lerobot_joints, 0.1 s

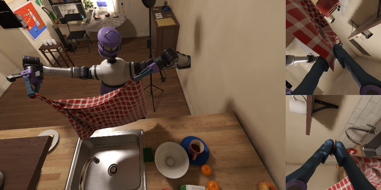R joints 150 62 -102 104 -89 52 123, 514 -279 571, 92 33 -21, -20 -7 -98, 1. L joints 135 64 -89 98 146 -60 -57, 432 206 540, 36 -88 -31, 83 14 54, 2. Torso joints 264. Camera 925 241 1004, -63 -1 -78, 6 100 -6
{"right_j1.pos": 149.8, "right_j2.pos": 62.3, "right_j3.pos": -102.4, "right_j4.pos": 104.1, "right_j5.pos": -88.9, "right_j6.pos": 52.3, "right_j7.pos": 123.0, "right_grip.pos": 1, "left_j1.pos": 135.1, "left_j2.pos": 64.3, "left_j3.pos": -89.4, "left_j4.pos": 97.6, "left_j5.pos": 146.4, "left_j6.pos": -59.8, "left_j7.pos": -57.3, "left_grip.pos": 2, "t1.pos": 263.9}

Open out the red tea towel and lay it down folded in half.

{"right_j1.pos": 149.8, "right_j2.pos": 62.3, "right_j3.pos": -102.4, "right_j4.pos": 104.1, "right_j5.pos": -88.9, "right_j6.pos": 52.3, "right_j7.pos": 123.1, "right_grip.pos": 0, "left_j1.pos": 135.2, "left_j2.pos": 64.4, "left_j3.pos": -89.4, "left_j4.pos": 97.6, "left_j5.pos": 146.5, "left_j6.pos": -59.9, "left_j7.pos": -57.3, "left_grip.pos": 0, "t1.pos": 263.9}
